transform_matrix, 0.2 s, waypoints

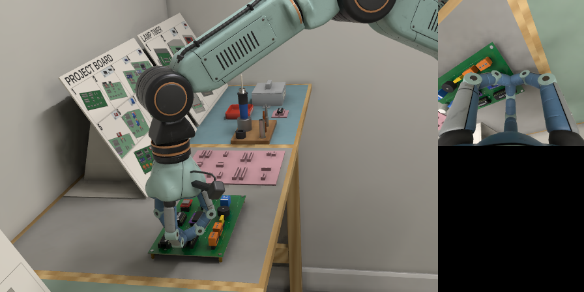R 565 264 889, -1 0 -100, 92 39 -1, 0, tips 0 -7 132, 5 3 133, -5 2 133. Camera 397 1049 1354, 11 -93 -36, -99 -9 -8
matrix: -0.387 0.922 -0.011 0.565 0.922 0.387 -0.003 0.264 0.002 -0.011 -1.000 0.889; gripper: 0.000; thumb: 0.000 -0.007 0.132; index: 0.005 0.003 0.133; middle: -0.005 0.002 0.133

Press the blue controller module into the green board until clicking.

matrix: -0.387 0.922 -0.008 0.566 0.922 0.387 -0.001 0.263 0.002 -0.008 -1.000 0.876; gripper: 0.008; thumb: 0.000 0.006 0.122; index: -0.014 -0.007 0.115; middle: 0.013 -0.008 0.116
